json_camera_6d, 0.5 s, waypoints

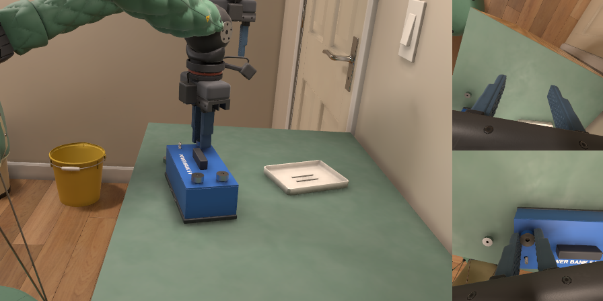R -47 -22 929, -7 92 38, 52 36 -77, 20. L 3 -235 1147, -7 92 38, 96 -4 29, 60. Camera 416, 7 -92 -38
{"right": {"position": [-0.047, -0.022, 0.929], "rotation": [0.849, -0.144, 0.508, 0.523, 0.357, -0.774], "gripper": 0.020}, "left": {"position": [0.003, -0.235, 1.147], "rotation": [-0.281, -0.381, 0.881, 0.957, -0.041, 0.288], "gripper": 0.060}}

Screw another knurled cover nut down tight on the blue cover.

{"right": {"position": [-0.047, -0.022, 0.929], "rotation": [0.875, 0.234, -0.423, -0.479, 0.295, -0.827], "gripper": 0.015}, "left": {"position": [0.003, -0.235, 1.147], "rotation": [-0.281, -0.381, 0.881, 0.957, -0.041, 0.288], "gripper": 0.060}}
